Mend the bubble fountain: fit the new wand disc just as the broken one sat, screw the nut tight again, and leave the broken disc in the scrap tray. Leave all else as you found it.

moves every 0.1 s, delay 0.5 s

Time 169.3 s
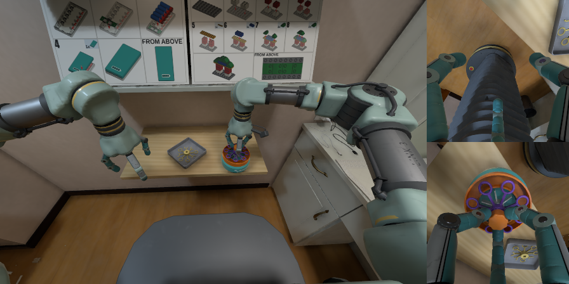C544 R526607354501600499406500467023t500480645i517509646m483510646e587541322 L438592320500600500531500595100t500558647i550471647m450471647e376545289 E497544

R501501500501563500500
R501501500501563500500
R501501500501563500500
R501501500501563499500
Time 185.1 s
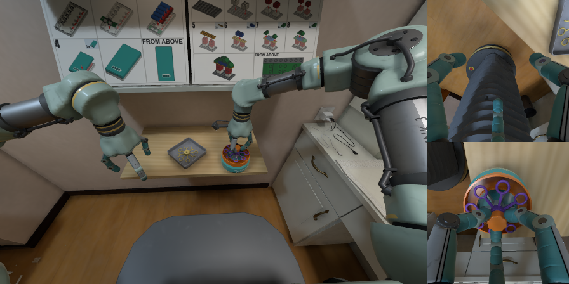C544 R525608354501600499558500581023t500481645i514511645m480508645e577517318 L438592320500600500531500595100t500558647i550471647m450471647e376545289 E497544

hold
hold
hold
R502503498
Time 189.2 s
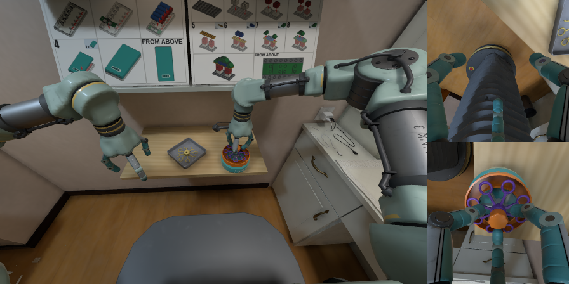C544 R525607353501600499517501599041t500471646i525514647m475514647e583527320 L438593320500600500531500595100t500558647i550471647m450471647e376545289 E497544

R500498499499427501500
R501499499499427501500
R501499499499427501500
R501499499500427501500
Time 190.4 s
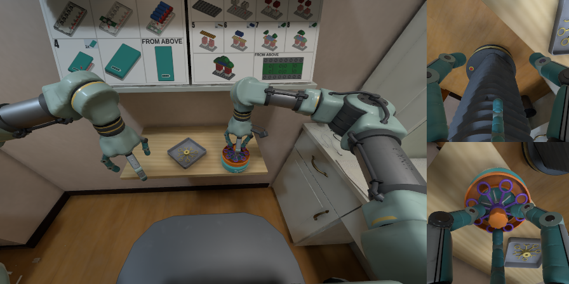C544 R525606354500600499411500454041t500471646i525514647m475514647e588547322 L438592320500600500531500595100t500558647i550471647m450471647e376544289 E497544

R501499499499427500500
R500499499499427500500
R500499499500427500500
R500500499500427501500
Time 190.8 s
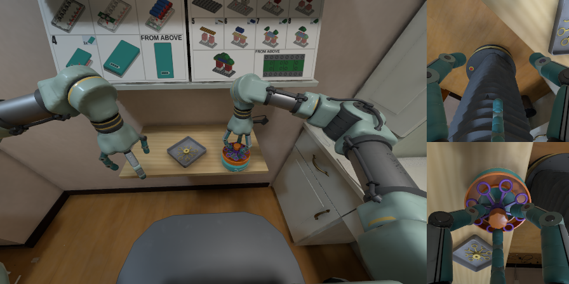C545 R524605354501600499470499405041t500471646i525514647m475514647e586554323 L437591320500600500530500595100t500558647i550471647m450471647e376544289 E497544

R501499499500427501500e493517499
R501499499500428501500
R501498499499432501500
R501500499499439501500
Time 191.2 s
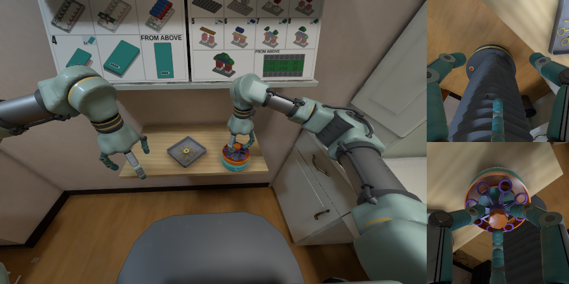C545 R524605354501600499545498411041t500471646i525514647m475514647e585560323 L437591320500600500530500595100t500558647i550471647m450471647e375544289 E497544

R501500499499450500500
R501499499500462500500
R500499498500476500500
hold
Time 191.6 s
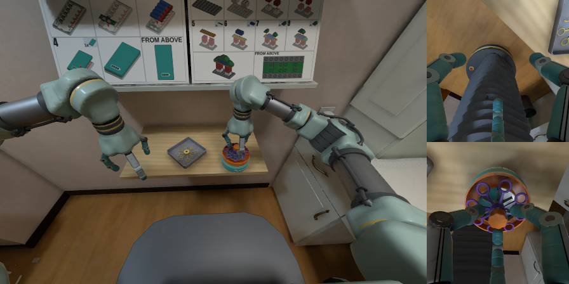C544 R525605353501600499594499467041t500471646i525514647m475514647e584566322 L438591320500600500531500595100t500558647i550471647m450471647e376544289 E497544

hold
hold
hold
hold
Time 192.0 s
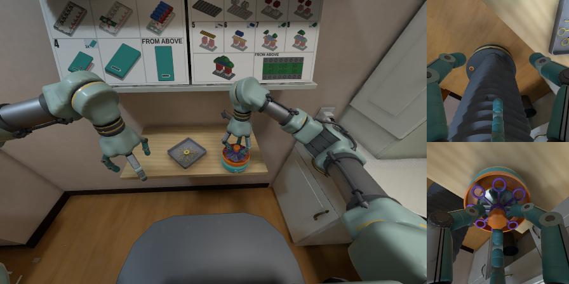C544 R525607353501600498598499519041t500471646i525514647m475514647e583571322 L438592320500600500531500595100t500558647i550471647m450471647e376545289 E497544

Rt500507500i493496500m507496500
Rt500511500i490494500m510494500
Rt500511500i490494500m510494500
Rt500502499i496498498m505498498
Rt500509495i486492492m514492492
Rt500518490i475486483m525486483
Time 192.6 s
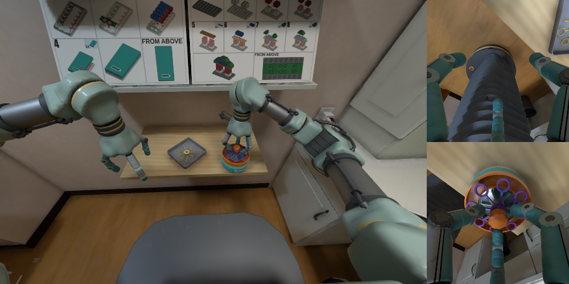C544 R525607353501600499597499526041t500471646i525514647m475514647e582572322 L438592320500600500531500595100t500558647i550471647m450471647e376544289 E497544

R500499499t500523487i470483478m530483478
hold
Rt500522488
Ri471484479
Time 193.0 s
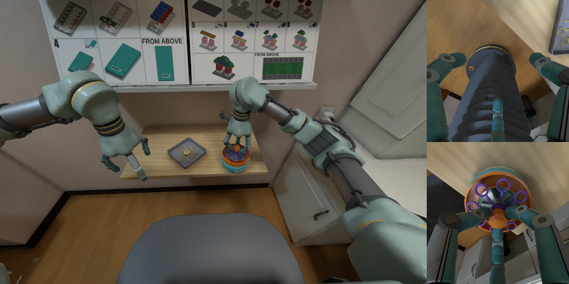C544 R525606353501600499597499526026t500479647i518510648m482510648e582572322 L438592320500600500531500595100t500558647i550471647m450471647e376544289 E497544

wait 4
R500497499
hold
hold
hold
R500500499
R500503499
R500506499
R500509499
R500510499
R500508499
R500507499500503500500
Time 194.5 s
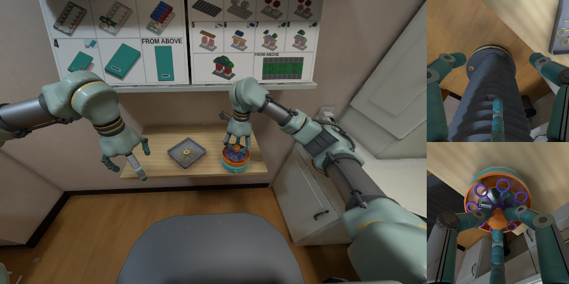C544 R525607353501600498597499526022t500481645i517509645m483510646e582572321 L438592320500600500531500595100t500558647i550471647m450471647e376544289 E497544

R501507499500506500500
R501507499500511500500
R501507498499515500500
R501506498499519500500
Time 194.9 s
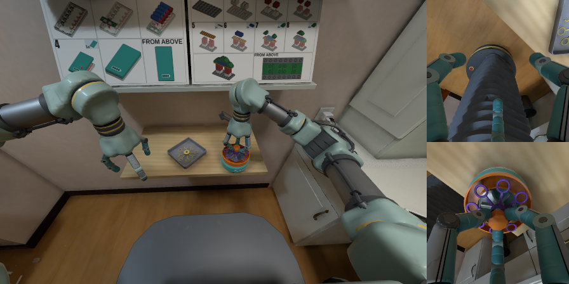C544 R525607354501600499597500526022t500481645i517510645m483510645e582573322 L438592320500600500531500595100t500558647i550471647m450471647e376545289 E497544

R501506498499523500500
R501506498500525499500
R501507498500526499500
R500506498500527499500
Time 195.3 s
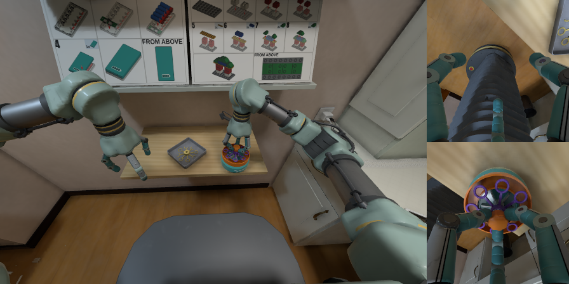C544 R524607354500600500598500521022t500481644i516510645m483510645e581573322 L438592320500600500531500595100t500558647i550471647m450471647e375545290 E497544

R501506498500527500500
R501506499500527500500
R501507499500527500500
R501507499499527500500
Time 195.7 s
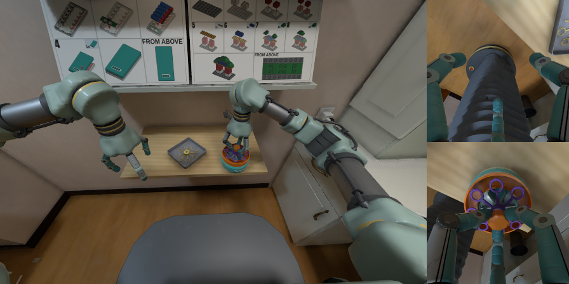C544 R525607354500600499600500500022t500481644i517509645m483510645e583571322 L438592320500600500531500595100t500558647i550471647m450471647e376545290 E497544

R501506498499527500500
R501506498499527500500
R501506498500527499500
R501507498500527499500
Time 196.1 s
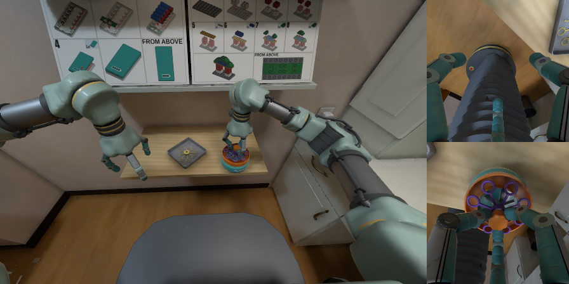C544 R525607354501600500596499473022t500481644i517509645m483510645e584568322 L438592320500600500531500595100t500558647i550471647m450471647e376545290 E497544

R501507498500527499500
R501506498500527500500
R501506499500527500500i469485479m528481480
R501507499499527500500
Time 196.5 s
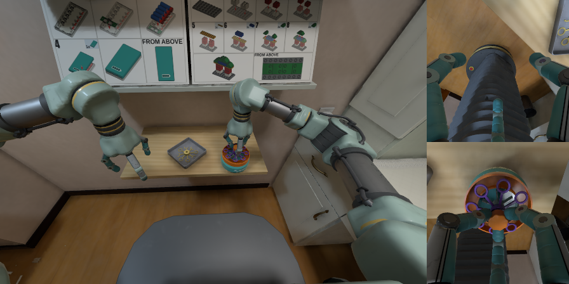C544 R524607354500600499585499447022t500481644i517509645m483510645e585565322 L438592320500600500531500595100t500558647i550471647m450471647e375545289 E497544

R501507499499527500500
R501506498499527499500
R501506498500526499500i468486479m527480480
R501507498500522499500
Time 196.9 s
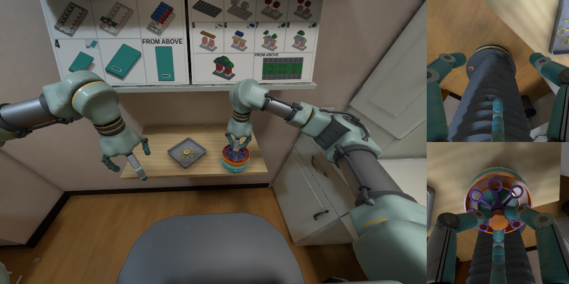C544 R525607354501600500567499426022t500481644i518508645m484511645e586562322 L438592320500600500531500595100t500558647i550471647m450471647e376545290 E497544

R501507498500517500500
R501507498499513500500
R501506499499511500500
R501506499499510500500i467487479m526480480
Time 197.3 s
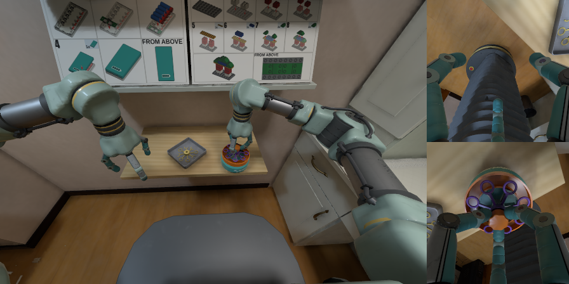C544 R524607354500600500544499410022t500481644i518508645m484511645e586559322 L438592320500600500531500595100t500558647i550471647m450471647e375545289 E497544

R501499499500498500500
hold
hold
R500500499
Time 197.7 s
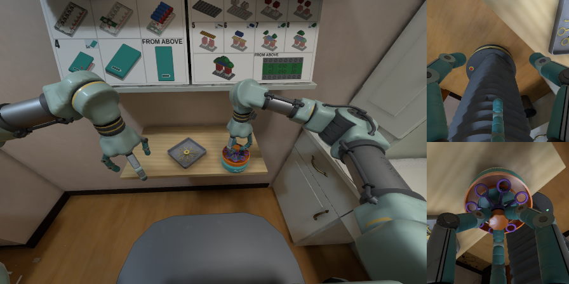C544 R525607354501600500526500403022t500481644i518508645m484511645e587557323 L438592320500600500531500595100t500558647i550471647m450471647e376545290 E497544

hold
R500501499
R500503499
R500505499
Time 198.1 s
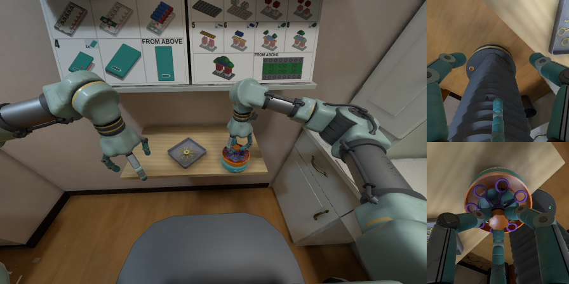C544 R525607354501600500523500403022t500481644i517509645m484510645e587557322 L438592320500600500531500595100t500558647i550471647m450471647e376545289 E497544

hold
R500506499
hold
hold
hold
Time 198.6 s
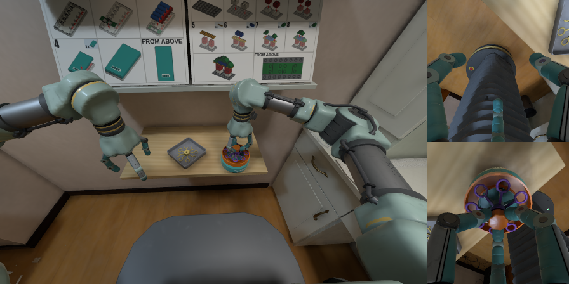C544 R525607354500600500525500403022t500481644i517509645m483510645e587557322 L438592320500600500531500595100t500558647i550471647m450471647e376544289 E497544

R500506499500501500500
R500506499500502500500
R501507499500504500500
R501506499500505500500
R501506499500506500500
R500506499499506500500t501522488i467487478m526480480
R500506499499506500500
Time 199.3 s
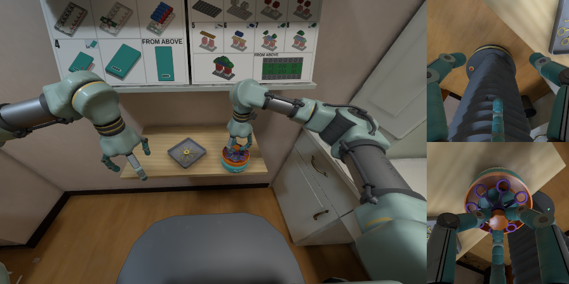C544 R524607354500600500525500403022t500481644i517509645m483510645e586557322 L438592320500600500531500595100t500558647i550471647m450471647e375545289 E497544

R500506499499506500500
R500506499500507500500
R500506499500507500500
R501507499500506499500
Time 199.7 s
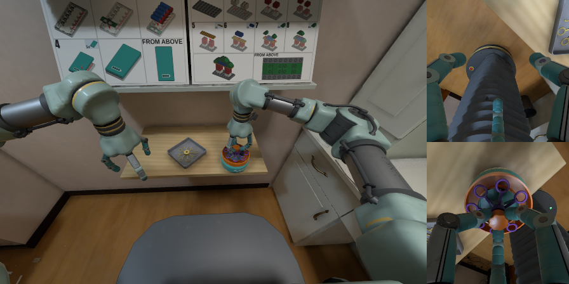C544 R524607354500600501521501402022t500481644i517509645m484510645e587557322 L438592320500600500531500595100t500558647i550471647m450471647e375545290 E497544

R501506499500505499500
hold
R500506499499503500500t501522488i467488478m526479481
R500507499499503500500
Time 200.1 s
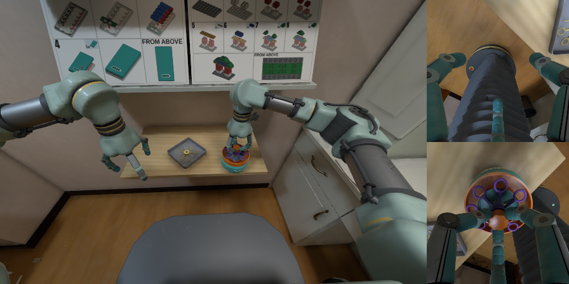C544 R524607354500600500515500401022t500482644i517509645m484510645e586556322 L438592320500600500531500595100t500558647i550471647m450471647e375545290 E497544

hold
R500506499500503500500
hold
R501506499500503500500
